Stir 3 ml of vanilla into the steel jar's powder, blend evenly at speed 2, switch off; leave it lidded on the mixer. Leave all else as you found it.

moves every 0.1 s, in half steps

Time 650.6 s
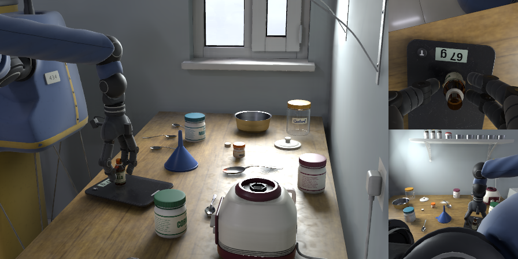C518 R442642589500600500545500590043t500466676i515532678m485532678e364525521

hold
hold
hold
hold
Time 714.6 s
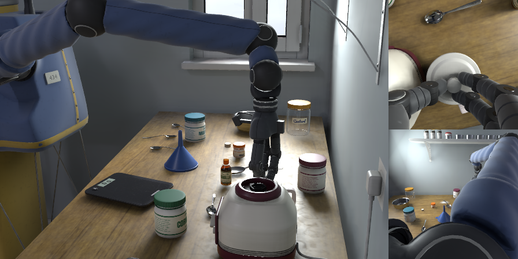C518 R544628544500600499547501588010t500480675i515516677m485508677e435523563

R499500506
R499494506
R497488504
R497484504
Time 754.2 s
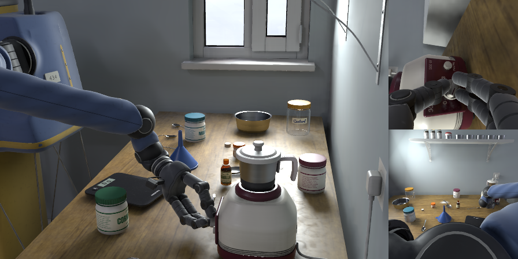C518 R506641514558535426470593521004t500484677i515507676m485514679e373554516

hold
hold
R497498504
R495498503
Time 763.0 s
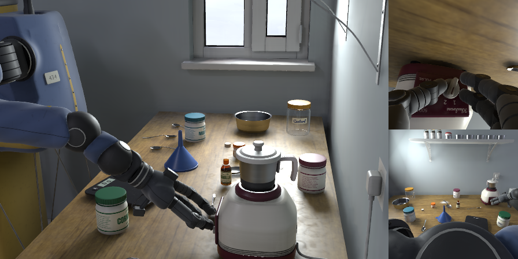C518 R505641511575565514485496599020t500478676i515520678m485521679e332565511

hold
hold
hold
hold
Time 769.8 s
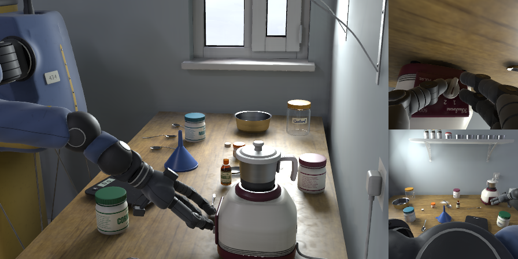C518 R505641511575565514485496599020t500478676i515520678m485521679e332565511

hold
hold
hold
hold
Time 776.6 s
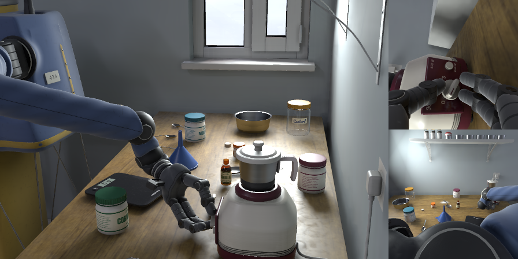C518 R506641514557530424469594513020t500477677i515520678m485520678e373558516

hold
hold
hold
hold
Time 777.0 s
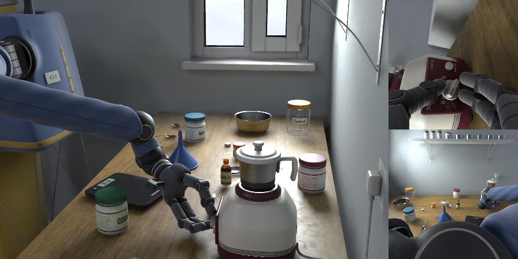C518 R506641514557530424469594513020t500478676i515520678m485520678e373558516

hold
hold
hold
hold
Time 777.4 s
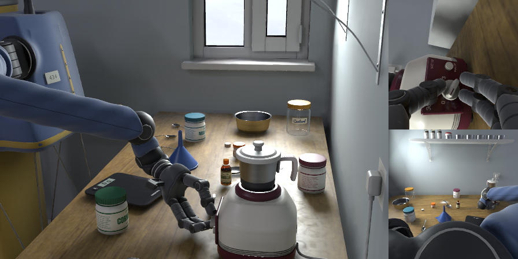C518 R506641514557530424469594513020t500478676i515520678m485520678e373558516

hold
hold
R481482507506500499500
R464468511512500498500t500496500i500506500m500505500e453496489
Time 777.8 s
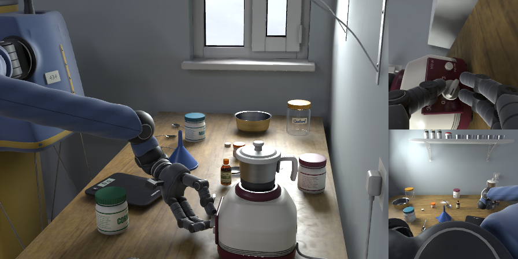C518 R504640514557531424470594515020t500478676i515520678m485520678e371558515

R456462511517502497500t500487500i500514500m500514500
R455462513521506495500t500479500i500521500m500521500
R455466515529510494500t500475500i500526500m500526500
R453464517536514491500t500473500i500527500m500527500
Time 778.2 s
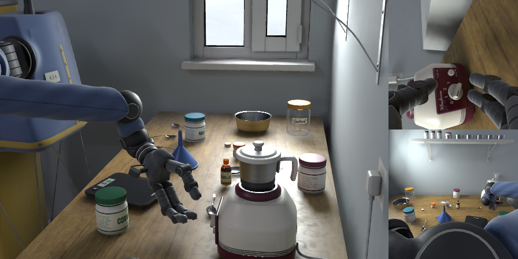C518 R495633517557541429474591531058t500458677i515539678m485539678e361559513

R445458518542520488500t500473500i500528500m500528500
R436452518550522490500t500478500i500523500m500523500
R432448520554524488500e426480494
R430450521557524487500
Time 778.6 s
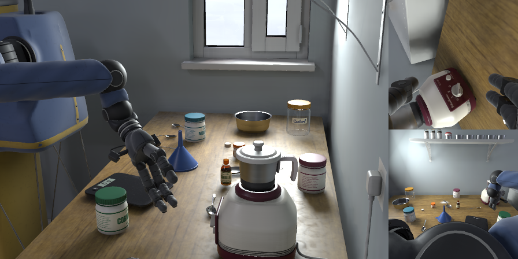C518 R482624520552560439489576564116t500430677i515569678m485568678e348556512

R426454523556524489500
R421460524554522488500
R413476527551520488500
R404494529548518489500
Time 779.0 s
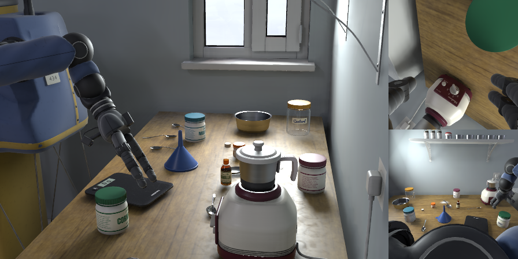C518 R464618525551575458507545589119t500428677i515570678m485570678e326559511

R402504529546516491500
R402508529542516490500
R411510526538514492500
R421508524533512493500
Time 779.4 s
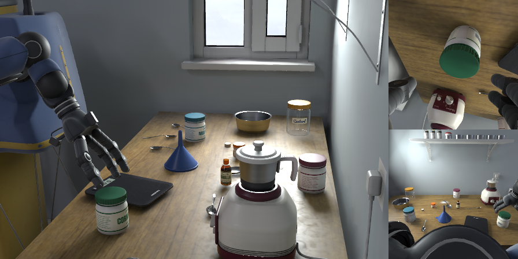C518 R444620531553581476521515597120t500428677i515570678m485570678e301569515

R438506519527510494500
R457504516521506497500
R478500509
R493498505504500499500
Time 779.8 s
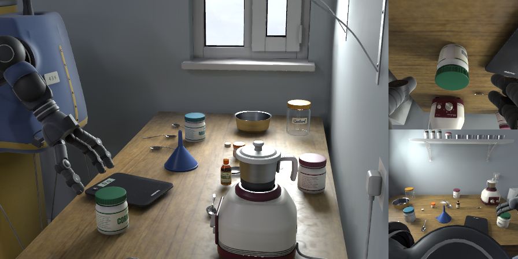C518 R434621534554583485526501596120t500428677i515570678m485570678e288574519

hold
R498498502
hold
hold
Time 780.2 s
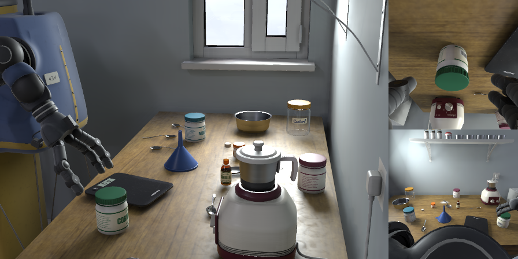C518 R434621534555583485526500596120t500428677i515570678m485570678e287574520

hold
hold
hold
hold
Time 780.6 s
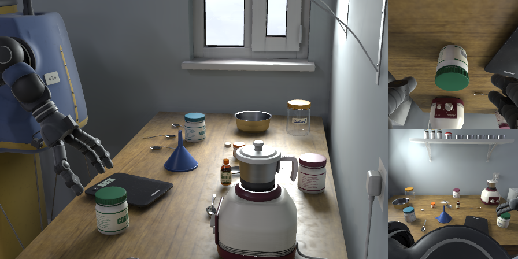C518 R434621534554583486526500596120t500428677i515570678m485570678e287574520

hold
hold
hold
hold
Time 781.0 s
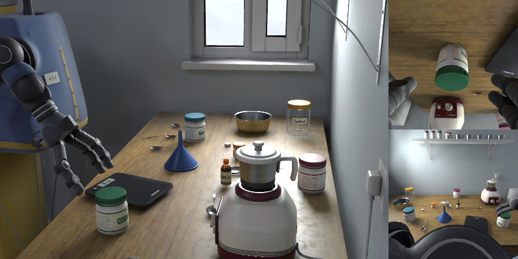C518 R434621534554583486526500596120t500428677i515570678m485570678e287574520

R510514500
R523534496
R532546493500500502500
R532550491
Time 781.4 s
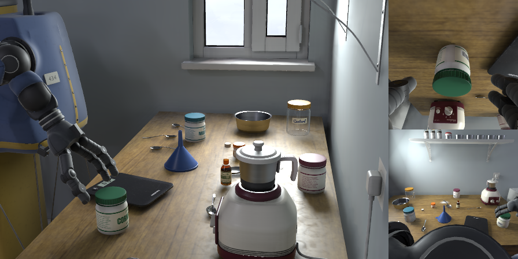C518 R439628533554583486526500597120t500428677i515570678m485570678e290573519

R530548493
R525540494
R521532497
R519526497
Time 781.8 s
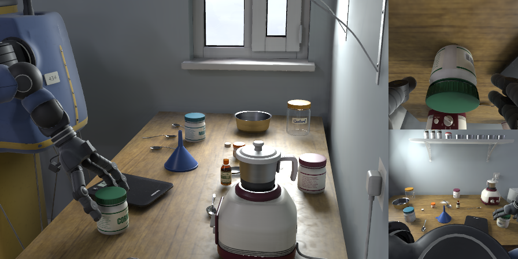C518 R445638531553583486526500596120t500428677i515570678m485570678e294572517

R510514500
hold
hold
R500496502t500505500i500496500m500496500
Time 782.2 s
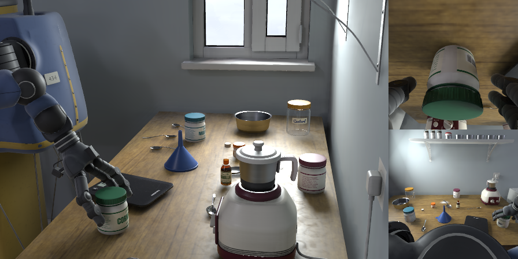C518 R446640530554583485526500596120t500428677i515570678m485570678e295572517

Rt500506500i500495500m500495500
Ri500495500m500495500
Ri500495500m500495500
Ri500495500m500495500
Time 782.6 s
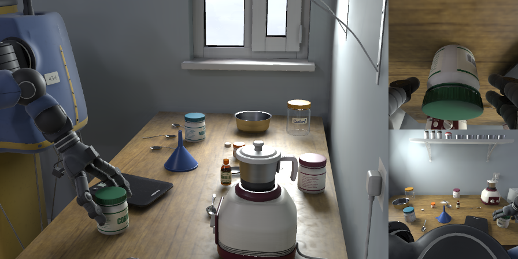C518 R446641530554583485526500596109t500434677i515565678m485565678e295572517

Rt500501500i500495500m500495500
Rt500502500i500495500m500495500
Rt500503500i500495500m500495500
Rt500504500i500495500m500495500
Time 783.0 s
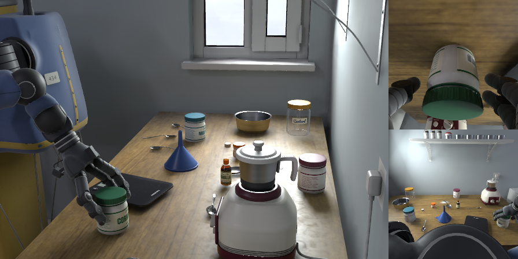C518 R446640530554583485526500596101t500435677i515559678m485559678e295572517

Rt500504500i500495500m500495500
Rt500504500i500495500m500495500
Rt500504500i500495500m500495500
Rt500504500i500495500m500495500
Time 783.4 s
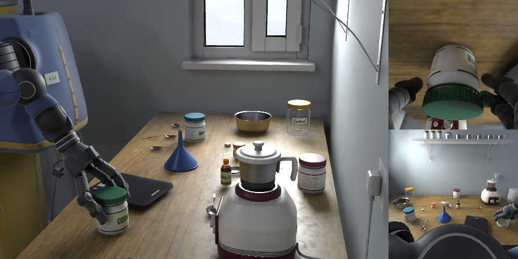C518 R446640530554583485526500596091t500440677i515554678m485554678e295572517

Rt500504500i500495500m500495500
Rt500504500i500495500m500495500
Rt500504500i500495500m500495500
Rt500504500i500495500m500495500
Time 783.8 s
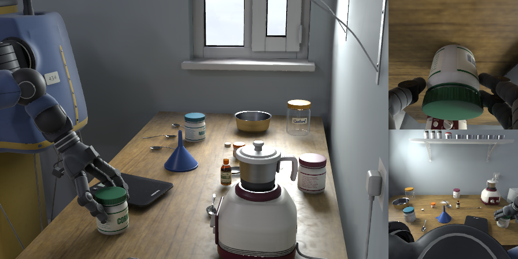C518 R446640530554583485526500596081t500445677i515548678m485548678e295572517

Rt500505500i500495500m500495500
Rt500505500i500495500m500495500
Rt500500499i500500501m500495500
Rt500499500m500499500
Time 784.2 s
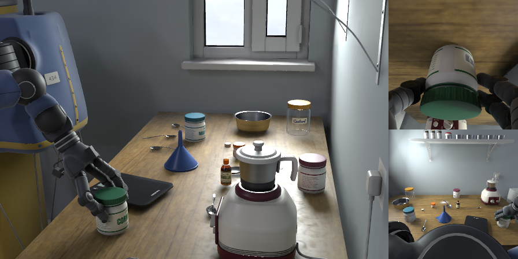C518 R446640530554583485526500596074t500448677i515546678m485543678e295572517

Rt500510499i500493499m500494499
Rt500521498i500485498m500488498
Rt500528495i500480496m500481496
Ri500480496
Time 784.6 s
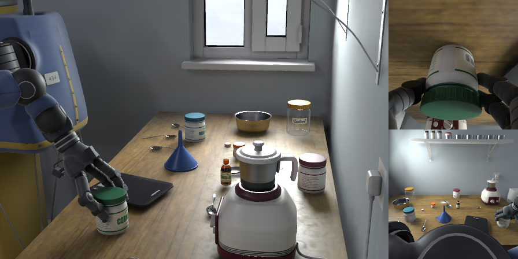C518 R446641530554583485526500596071t500450677i515545678m485542678e295572517

Rt500527495i500478496m500479496
Rt500526495
hold
hold
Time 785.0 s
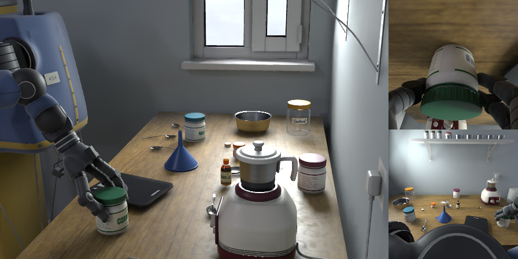C518 R446641530554583485526500596070t500451676i515545678m485542678e295572517

hold
R499490504
R499484504
R500480502
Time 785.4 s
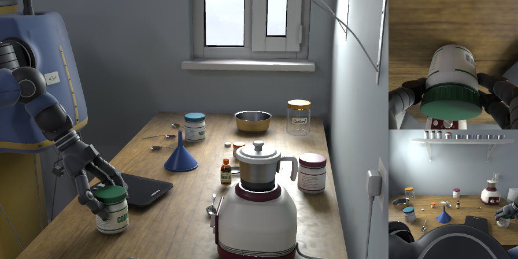C518 R446639531554583485526500596070t500451676i515545678m485542678e296572517

R498480502
R498486502
hold
hold
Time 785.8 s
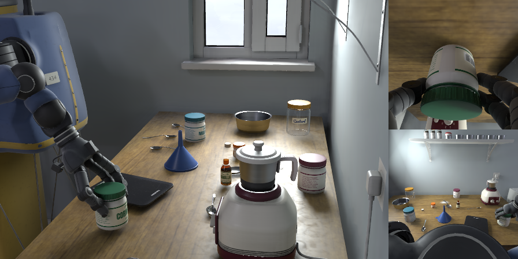C518 R446637530554583486526500596070t500451676i515545678m485542678e296571517

hold
hold
hold
hold
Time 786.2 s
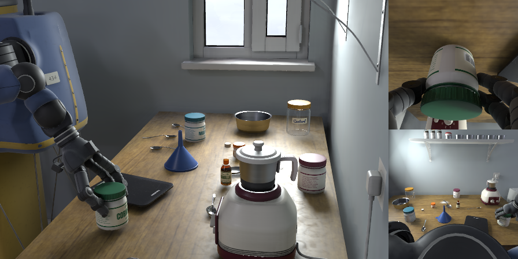C518 R446637530554583485526500596070t500451676i515545678m485542678e296571517

hold
hold
hold
hold
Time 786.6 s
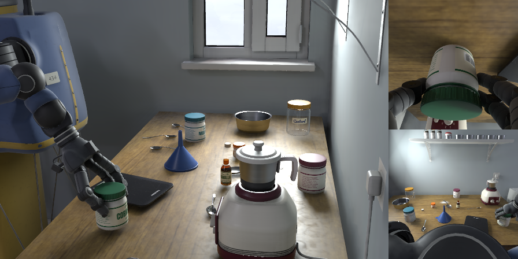C518 R446637530554583485526500596070t500451676i515545678m485542678e296571517

R522494499
R547494495
R568494492e563478484
R580494490e573472485
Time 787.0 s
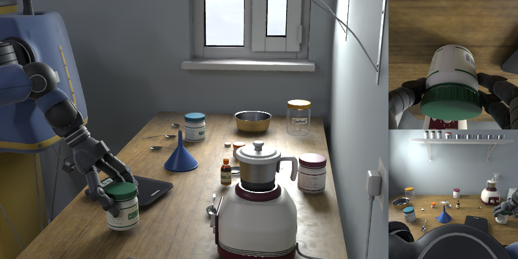C518 R455637529554583486526500597070t500451676i515545678m485542678e305568514

R587492489
R587492489
R580492490e574474493
R574494491
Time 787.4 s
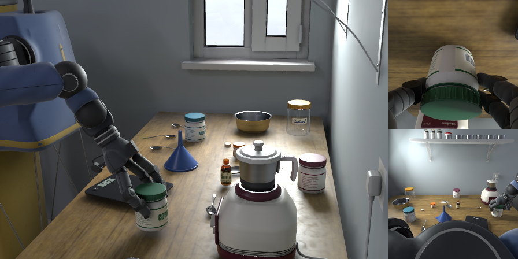C518 R474637526553584486526500597070t500451676i515545678m485542678e323563511

R560492493
R539500496
R514510498
R504514501498500498500
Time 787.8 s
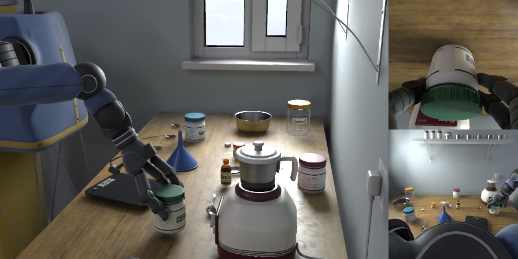C518 R483638525553583486526500596070t500451676i515545678m485542678e332560511

R500514502
R497512504
hold
Rt500520497i500483497m500485497
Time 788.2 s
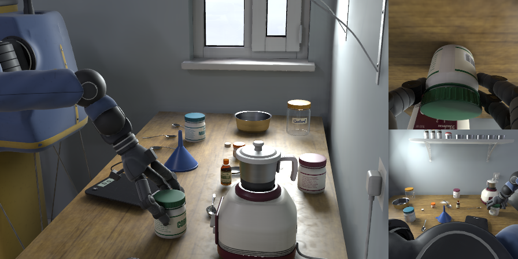C518 R483641525554583485526500596070t500451676i515544678m485542678e332561511

R500498502t500507499i500494499m500495499
Rt500499500i500501500m500501500
Rt500498500i500502500m500502500
Rt500497500i500503500m500503500
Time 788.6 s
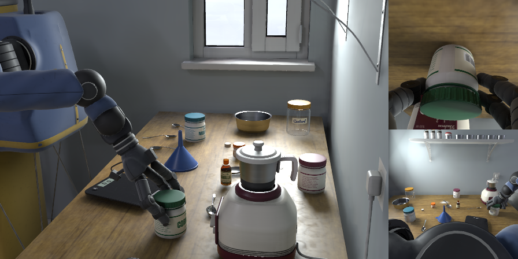C518 R483641525554583485526500597074t500448676i515546678m485543678e332561511

Rt500496500i500504500m500504500
Rt500488500i500513500m500517500
Rt500482500i500520500m500523500
Ri500519500m500521500
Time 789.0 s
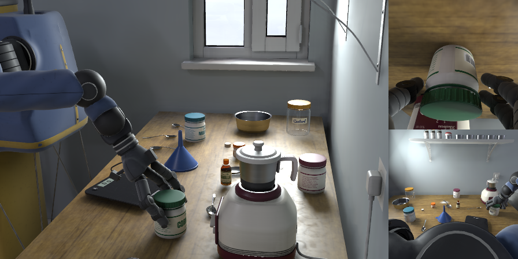C518 R483641525554583485526500597098t500437677i515558679m485558678e332561511

hold
hold
hold
hold
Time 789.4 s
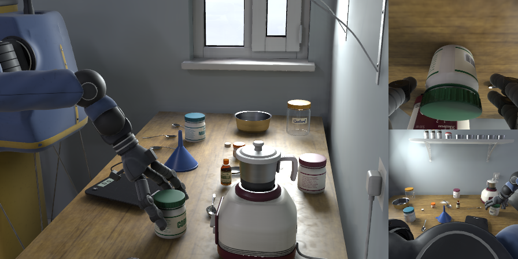C518 R483641525554583485526500597118t500429676i515569678m485569678e332561511

hold
hold
hold
hold
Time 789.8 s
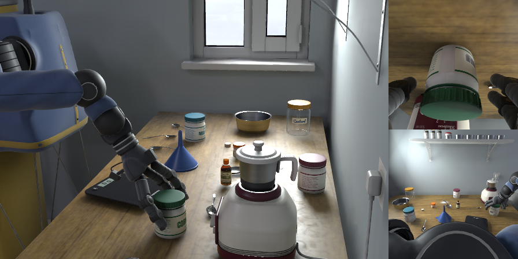C518 R483641525554583485526500597118t500429676i515569678m485569678e332561511

hold
hold
R485478506
R472456510
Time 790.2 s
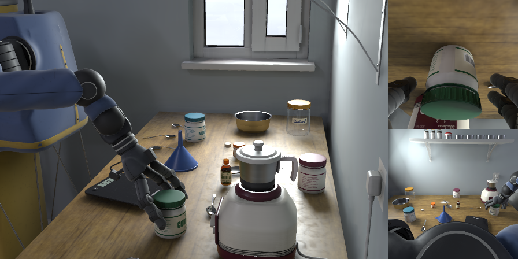C518 R482639525554583485526500596118t500429676i515569678m485569678e331561511

R461436514
R453424515
R451416517500500500500
R451414515500500498500
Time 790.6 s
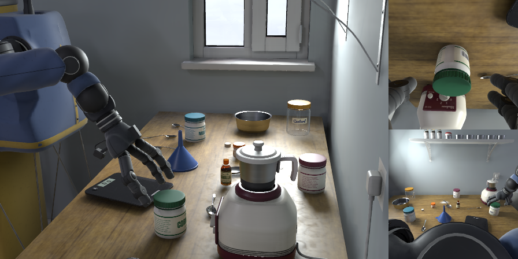C518 R473624528555582485526500597118t500429676i515569678m485569678e322561512

R455414515500500498500
R459420514498500498500
R470436511
R476454508
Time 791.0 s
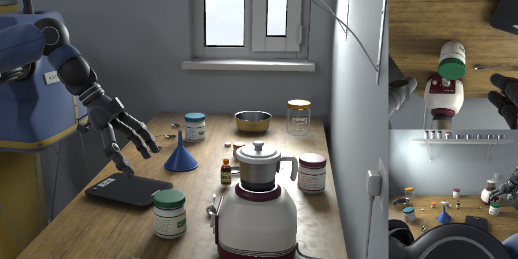C518 R465608530557581485526500597118t500429676i515569678m485569678e316561512

R487474506500500500500
hold
hold
R500496502
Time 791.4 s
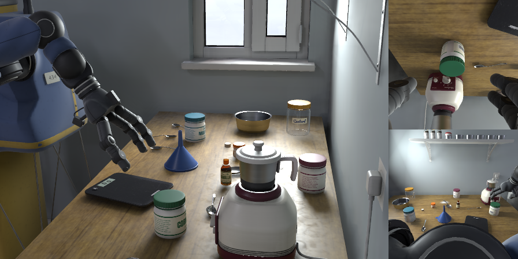C518 R463606530557581485526500597118t500429676i515569678m485569678e315561513

hold
hold
hold
hold
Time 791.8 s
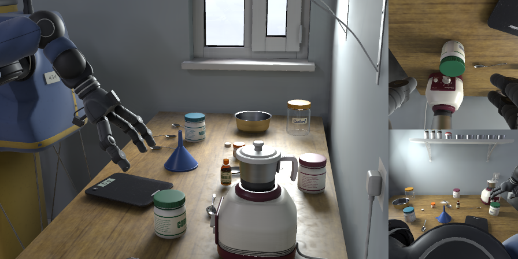C518 R463605530557581485526500597118t500429676i515569678m485569678e315560513

hold
hold
hold
hold
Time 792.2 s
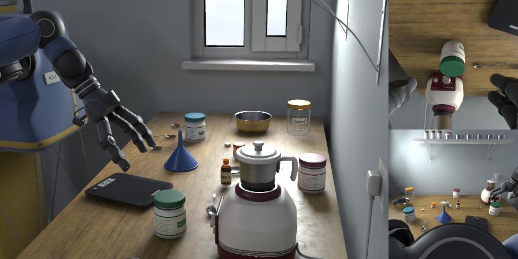C518 R463605530557581485526500597118t500429676i515569678m485569678e315560513

hold
hold
hold
hold
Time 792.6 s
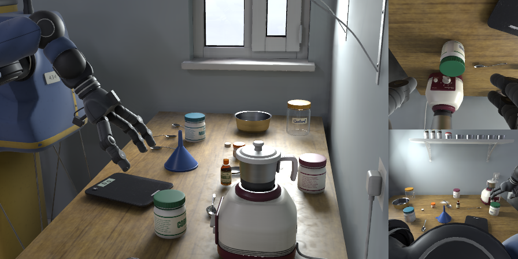C518 R463605530557581485526500597118t500429676i515569678m485569678e315560513

hold
hold
hold
hold
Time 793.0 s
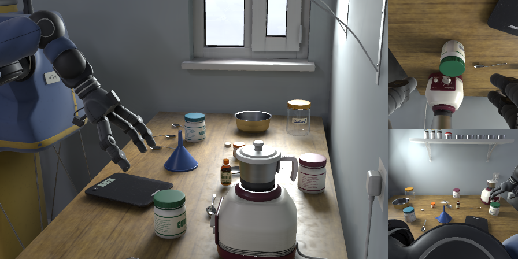C518 R463605530557581485526500597118t500429676i515569678m485569678e315560513

hold
hold
hold
hold
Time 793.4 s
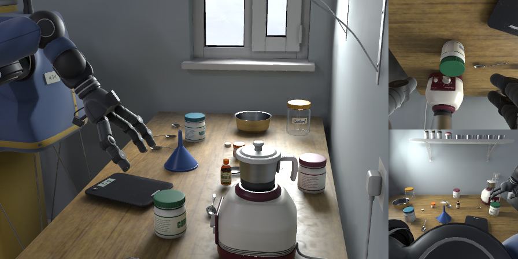C518 R463605530557581485526500597118t500429676i515569678m485569678e315560513

hold
hold
hold
hold
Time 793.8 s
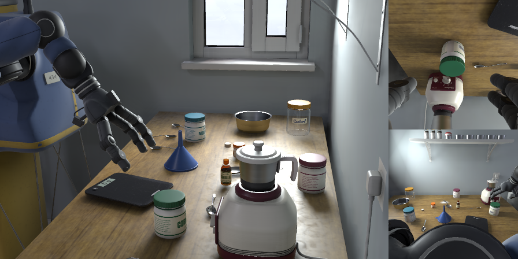C518 R463605530557581485526500597118t500429676i515569678m485569678e315560513

hold
hold
hold
hold
